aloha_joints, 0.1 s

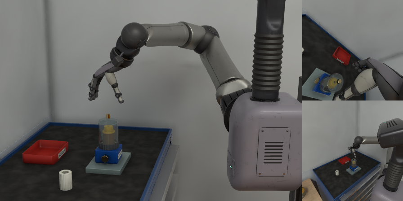R joints 160 55 47 116 -85 -88 77, 440 -217 201, -5 0 -100, 86 -50 -4, 81, tips 13 -10 103, 18 89 104, 3 90 105, -11 90 102. Torso joints 772. Base. Camera 331 1065 532, -1 -97 -25, -100 1 0
[2.800, 0.967, 0.820, 2.032, -1.482, -1.528, 1.345, 1.00, 0.013, -0.010, 0.103, 0.018, 0.089, 0.104, 0.003, 0.090, 0.105, -0.011, 0.090, 0.102, 0.772, 0.000, 0.000, 0.000]

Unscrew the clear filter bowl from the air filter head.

[2.813, 1.001, 0.834, 2.080, -1.525, -1.527, 1.384, 1.00, 0.013, -0.010, 0.103, 0.018, 0.089, 0.104, 0.003, 0.090, 0.105, -0.011, 0.090, 0.102, 0.772, 0.000, 0.000, 0.000]
